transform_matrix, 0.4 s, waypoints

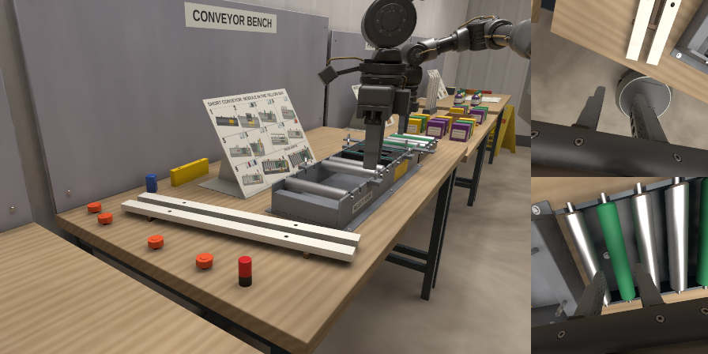R 429 -571 921, 0 0 -100, -19 -98 0, 39. L 410 340 1047, 0 0 -100, 1 -100 0, 39. Base. Camera 329 946 1214, 39 -86 -33, -91 -42 1
right matrix: 0.981 -0.194 0.000 0.429 -0.194 -0.981 -0.001 -0.571 0.000 0.001 -1.000 0.921; gripper: 0.039
left matrix: 1.000 0.005 0.001 0.410 0.005 -1.000 0.000 0.340 0.001 0.000 -1.000 1.047; gripper: 0.039
base: 0.000 0.000 0.000

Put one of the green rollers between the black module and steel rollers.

right matrix: 0.981 -0.194 0.000 0.429 -0.194 -0.981 -0.001 -0.570 0.001 0.000 -1.000 0.855
left matrix: 1.000 0.005 0.002 0.410 0.005 -1.000 0.000 0.340 0.002 0.000 -1.000 1.047
